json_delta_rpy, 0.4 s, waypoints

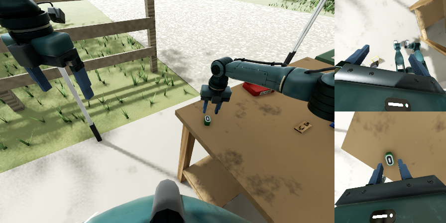R 591 -192 875, 0 0 -100, -10 -99 0, 42. L 399 239 1127, 0 0 -100, -26 -97 0, 110. Base. Head 0 44. Camera 111 0 1333, 72 0 -70, 0 -100 0

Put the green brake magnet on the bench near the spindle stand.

{"right": {"position": {"x": -7.8, "y": 3.6, "z": -42.0}, "rotation": {"roll": 0.5, "pitch": 0.0, "yaw": 0.0}}, "base": {"forward": 0.1, "left": 0.0, "turn_left": 0.0}}
